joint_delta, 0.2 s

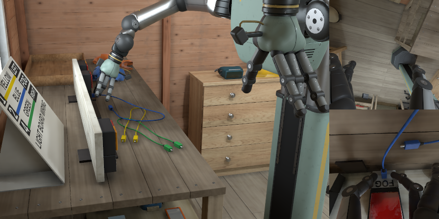R joints 102 91 -121 109 -43 -17 17, 513 -523 59, 51 -6 -86, 11 99 0, 30, tips 0 -24 145, 23 102 129, 0 23 146, -23 101 131. L joints -6 145 -5 108 -53 47 -145, 435 468 326, 0 0 -100, 0 -100 0, 126, tips 0 76 145, 23 -101 130, 0 -74 147, -23 -101 130. Torso joints 731. Base. Camera 889 1013 541, -38 -86 -34, -92 40 1

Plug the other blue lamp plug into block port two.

R509520516521473496502499t500500500i500500500m500500500r500502499 Lt500500500i500498498r500498498 B500500500
